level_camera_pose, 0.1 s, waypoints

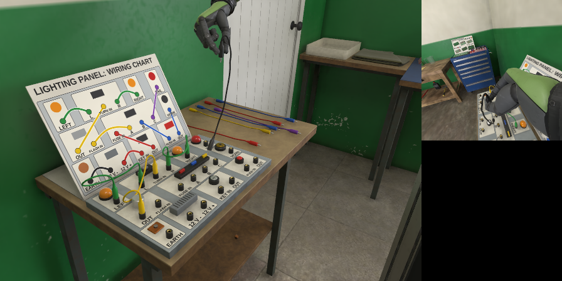R 25 175 812, 31 72 -63, -89 -1 -45, 0, tips 15 37 124, 16 59 126, 7 45 63, -10 44 55. Camera 1332, 0 47 88, 100 -1 0
R506544453531572437411499455000t500500500i500500500m500500500r500500500

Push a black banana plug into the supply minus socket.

R506544453531572438411500455000t502514496i502486495m500500501
